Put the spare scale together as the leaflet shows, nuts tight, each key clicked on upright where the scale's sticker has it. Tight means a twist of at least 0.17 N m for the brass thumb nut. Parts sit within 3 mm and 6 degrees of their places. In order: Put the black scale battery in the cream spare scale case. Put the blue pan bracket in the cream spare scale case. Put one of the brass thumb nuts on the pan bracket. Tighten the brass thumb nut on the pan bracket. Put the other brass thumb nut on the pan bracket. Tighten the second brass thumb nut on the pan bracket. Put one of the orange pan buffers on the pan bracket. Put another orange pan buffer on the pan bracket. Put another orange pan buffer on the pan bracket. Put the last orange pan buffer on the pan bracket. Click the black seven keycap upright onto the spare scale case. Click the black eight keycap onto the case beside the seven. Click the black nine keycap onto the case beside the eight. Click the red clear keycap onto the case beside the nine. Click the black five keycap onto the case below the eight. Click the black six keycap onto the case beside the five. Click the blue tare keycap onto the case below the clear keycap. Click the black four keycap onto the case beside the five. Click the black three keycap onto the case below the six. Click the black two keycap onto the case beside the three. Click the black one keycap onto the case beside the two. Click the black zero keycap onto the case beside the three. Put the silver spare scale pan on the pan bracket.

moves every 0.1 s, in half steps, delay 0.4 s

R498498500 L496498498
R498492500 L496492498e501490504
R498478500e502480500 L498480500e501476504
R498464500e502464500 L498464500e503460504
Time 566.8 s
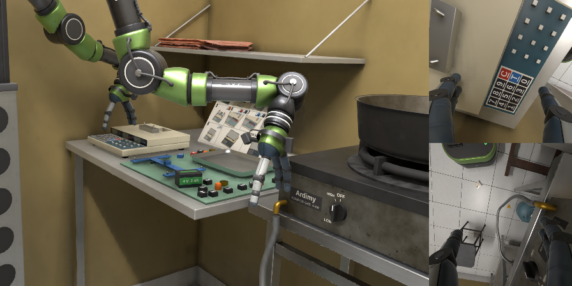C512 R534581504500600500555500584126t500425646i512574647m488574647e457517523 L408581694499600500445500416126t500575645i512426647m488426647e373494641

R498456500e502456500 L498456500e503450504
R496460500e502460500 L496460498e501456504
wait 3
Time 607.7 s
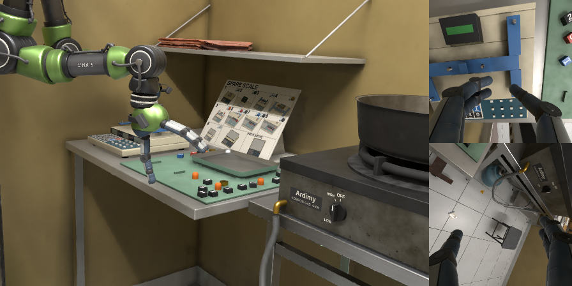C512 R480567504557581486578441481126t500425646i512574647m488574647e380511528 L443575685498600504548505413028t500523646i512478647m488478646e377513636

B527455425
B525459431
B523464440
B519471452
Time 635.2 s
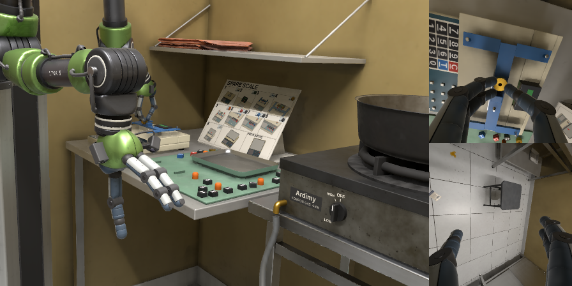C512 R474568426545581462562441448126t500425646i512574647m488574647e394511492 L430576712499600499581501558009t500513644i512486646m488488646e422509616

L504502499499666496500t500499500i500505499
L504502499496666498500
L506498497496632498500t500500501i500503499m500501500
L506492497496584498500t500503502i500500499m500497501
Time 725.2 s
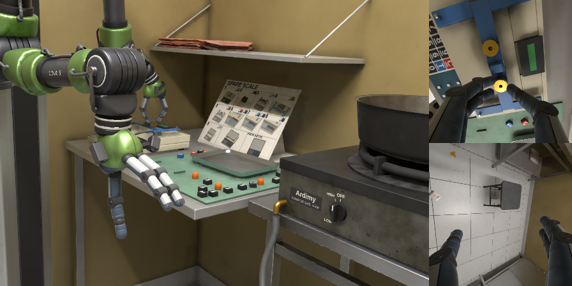C512 R474568426545581462562441448126t500425646i512574647m488574647e394511492 L441576700499600498583502556020t500519646i512483647m488483647e424513605

L502506500504516500500t500497499i500503499m500503499
L500506498502570500500t500499500i500501500m500501500
L498504498500614500500t500497499i500501499m500502499
L498502500500640500500t500495498i500503499m500503499
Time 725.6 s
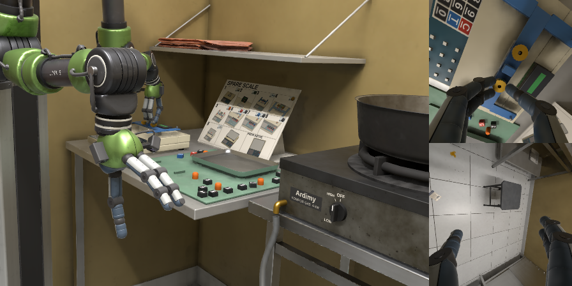C512 R474568426545581462562441448126t500425646i512574647m488574647e394511492 L441576700501600499539501592015t500516645i512485646m488485646e425514599

L500500500500656498500t500496498
L500500500500662496500t500496499
L498500498500666496500t500496499i500502500m500503500
L498502498498666498500t500495499m500504499
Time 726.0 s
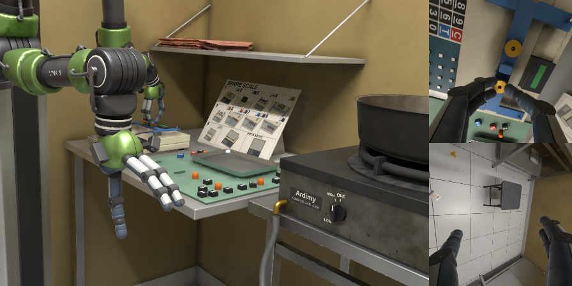C512 R474568426545581462562441448126t500425646i512574647m488574647e394511492 L441577700499600499567501574011t500515645i512486646m488486646e425514600

L498498498498636498500t500496499m500503499
L500492498496588498500t500501500i500497501m500499500
L500490500t500505501i500494501m500496500
L500492500498516500500t500507502i500493501m500495501
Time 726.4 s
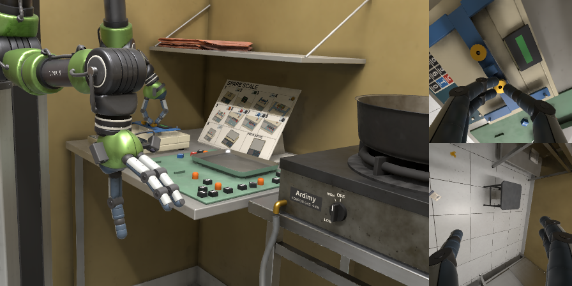C512 R474568426545581462562441448126t500425646i512574647m488574647e394511492 L441577700499600501599501487008t500513644i512489645m488487646e424510616

Lm500496501
hold
hold
hold
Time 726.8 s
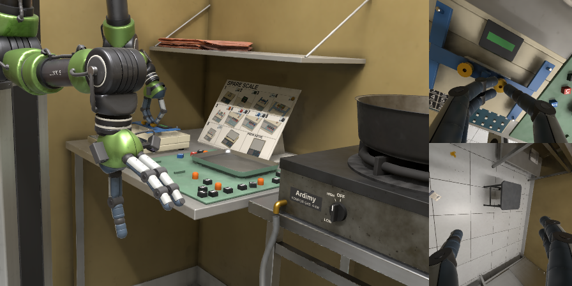C512 R474567426545581462562441448126t500425646i512574647m488574647e394511492 L441576700501600500587499451015t500516645i512485646m488484646e424507623

L498498498500492500500
L498498500500452500500
L498498500500404500500
L498498500500364500500
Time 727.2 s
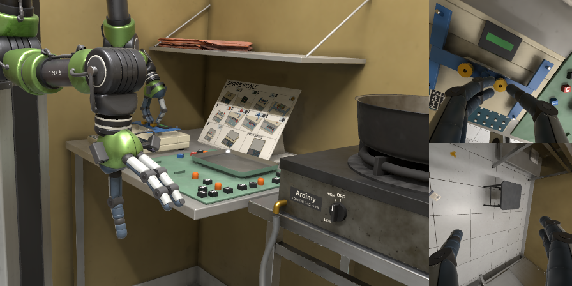C512 R474568426545581462562441448126t500425646i512574647m488574647e394511492 L441576700500600500587500451019t500518646i512482646m488483647e424507623

L499496496500346500500
L499496496502338500500
L500496498502338498500
L500496500504344499500
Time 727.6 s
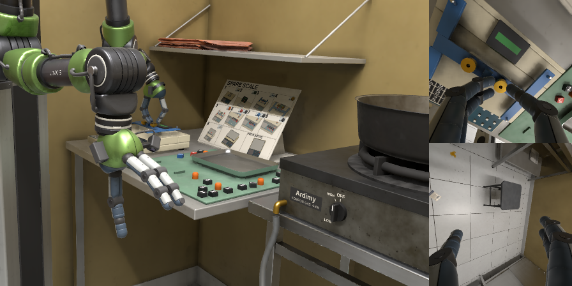C512 R474567426545581462562441448126t500425646i512574647m488574647e394511492 L441576700500600499597500476019t500519646i512482646m488483647e424508620

L502496502504352499500t500499500m500501500
L501500504506384499500t500498500i500501500
L501506504506426499500t500494498i500504499m500504499
L502510502504490500500t500498500i500501500m500501500
